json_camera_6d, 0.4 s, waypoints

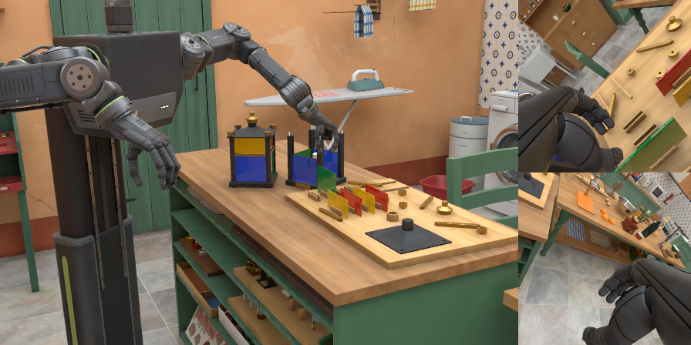R -180 14 998, 3 96 26, 98 2 -18, 40, tips 13 13 104, 18 66 105, 3 66 106, -10 66 102, -23 68 92. L 203 -70 1772, 2 96 27, -96 9 -27, 24, tips 13 -21 104, 20 -57 106, 6 -57 105, -8 -33 56, -18 -33 49. Base. Camera 572, -3 -96 -26
{"right": {"position": [-0.180, 0.014, 0.998], "rotation": [0.173, -0.264, 0.949, 0.984, 0.016, -0.175], "gripper": 0.040, "thumb": [0.013, 0.013, 0.104], "index": [0.018, 0.066, 0.105], "middle": [0.003, 0.066, 0.106], "ring": [-0.010, 0.066, 0.102], "little": [-0.023, 0.068, 0.092]}, "left": {"position": [0.203, -0.070, 1.772], "rotation": [0.285, 0.250, -0.925, -0.958, 0.094, -0.270], "gripper": 0.024, "thumb": [0.013, -0.021, 0.104], "index": [0.020, -0.057, 0.106], "middle": [0.006, -0.057, 0.105], "ring": [-0.008, -0.033, 0.056], "little": [-0.018, -0.033, 0.049]}, "base": [0.000, 0.000, 0.000]}

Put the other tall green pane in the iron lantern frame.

{"right": {"position": [-0.180, 0.014, 0.998], "rotation": [0.173, -0.264, 0.949, 0.984, 0.016, -0.175], "gripper": 0.040, "thumb": [0.013, 0.013, 0.104], "index": [0.018, 0.066, 0.105], "middle": [0.003, 0.066, 0.106], "ring": [-0.010, 0.067, 0.102], "little": [-0.023, 0.067, 0.092]}, "left": {"position": [0.203, -0.038, 1.758], "rotation": [0.349, 0.242, -0.905, -0.937, 0.121, -0.329], "gripper": 0.024, "thumb": [0.013, -0.021, 0.104], "index": [0.020, -0.057, 0.106], "middle": [0.006, -0.057, 0.105], "ring": [-0.008, -0.033, 0.056], "little": [-0.017, -0.032, 0.051]}, "base": [0.000, 0.000, 0.001]}
